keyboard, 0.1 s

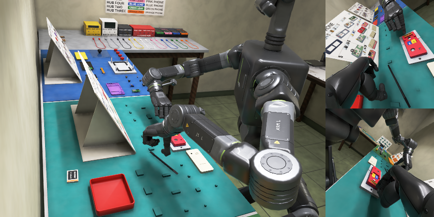R 84 596 990, 15 92 -37, 35 -40 -85, 0, tips 21 44 80, 17 47 124, 6 44 75, -10 40 66, -23 38 60. L 48 571 762, 0 100 1, 68 0 -74, 25, tips 17 -19 107, 16 -74 107, 7 -43 74, -10 -40 66, -21 -39 59. Base. Camera 634, 6 47 88, 99 -12 0

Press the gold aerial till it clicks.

R> d1 s1
